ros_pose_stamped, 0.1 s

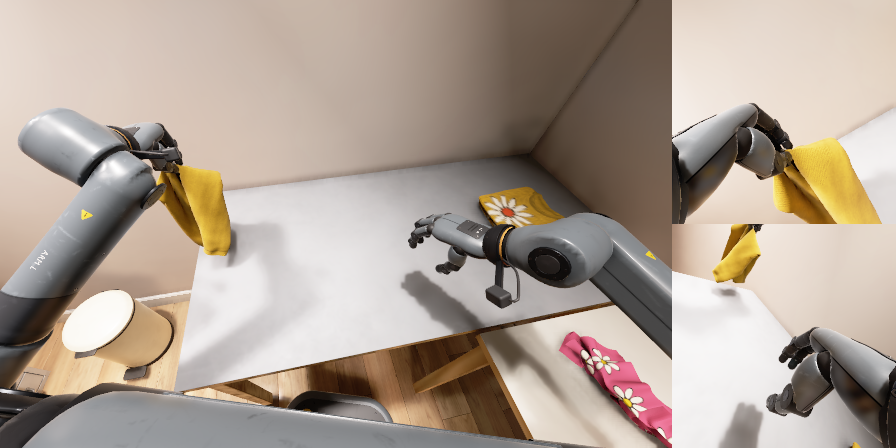R 422 -152 965, 15 14 -98, 73 66 20, 52, tips 17 12 123, 27 81 125, 6 81 124, -16 82 121. L 510 387 1075, 29 10 -95, -89 -34 -31, 0, tips 16 -42 121, 24 -58 124, 6 -59 124, -13 -55 121. Base. Camera 126 8 1407, 62 7 -78, 11 -99 0
right_pose: {position: {x: 0.4219, y: -0.1522, z: 0.9647}, orientation: {x: 0.403, y: 0.910, z: 0.093, w: 0.041}}
right_gripper: {position: 0.0518}
right_thumb: {thumb_x: 0.0171, thumb_y: 0.0125, thumb_z: 0.1234}
right_index: {index_x: 0.0266, index_y: 0.0808, index_z: 0.1247}
right_middle: {middle_x: 0.0056, middle_y: 0.0808, middle_z: 0.1243}
right_ring: {ring_x: -0.0157, ring_y: 0.0818, ring_z: 0.1211}
left_pose: {position: {x: 0.5101, y: 0.3866, z: 1.0749}, orientation: {x: -0.813, y: 0.561, z: -0.094, w: 0.125}}
left_gripper: {position: 0.0001}
left_thumb: {thumb_x: 0.0161, thumb_y: -0.0416, thumb_z: 0.1211}
left_index: {index_x: 0.0245, index_y: -0.0575, index_z: 0.1235}
left_middle: {middle_x: 0.0056, middle_y: -0.0589, middle_z: 0.1242}
left_ring: {ring_x: -0.0133, ring_y: -0.0547, ring_z: 0.1206}
base: {forward: 0.0000, left: 0.0000, turn_left: 0.000}

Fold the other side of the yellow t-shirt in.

right_gripper: {position: 0.0521}
right_thumb: {thumb_x: 0.0172, thumb_y: 0.0122, thumb_z: 0.1234}
right_index: {index_x: 0.0267, index_y: 0.0809, index_z: 0.1247}
right_middle: {middle_x: 0.0056, middle_y: 0.0805, middle_z: 0.1248}
right_ring: {ring_x: -0.0159, ring_y: 0.0815, ring_z: 0.1211}
left_pose: {position: {x: 0.5087, y: 0.4106, z: 1.0756}, orientation: {x: -0.850, y: 0.503, z: -0.086, w: 0.132}}
left_gripper: {position: 0.0000}
left_thumb: {thumb_x: 0.0182, thumb_y: -0.0492, thumb_z: 0.1183}
left_index: {index_x: 0.0235, index_y: -0.0520, index_z: 0.1216}
left_middle: {middle_x: 0.0056, middle_y: -0.0561, middle_z: 0.1228}
left_ring: {ring_x: -0.0135, ring_y: -0.0550, ring_z: 0.1214}
